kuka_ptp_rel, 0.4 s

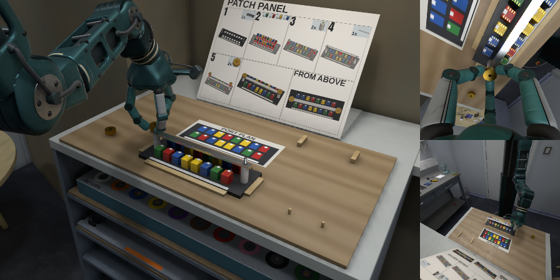R joints 9 16 86 -13 -65 -159, 530 -96 76, 0 0 -100, -88 47 0, 23, tips 0 -20 151, 18 10 152, -17 10 152. Torso joints 827. Base. Camera -177 -289 464, 86 9 -51, 10 -99 0

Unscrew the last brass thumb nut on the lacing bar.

PTP_REL {A1 -4.94, A2 7.79, A3 -11.94, A4 -22.25, A5 -21.07, A6 48.63}
GRIP(30.4)
SET_thumb({thumb_x 0.0, thumb_y -5.6, thumb_z -0.3})
SET_index({index_x 3.6, index_y 1.9, index_z -0.4})
SET_middle({middle_x -4.1, middle_y 3.2, middle_z -0.3})
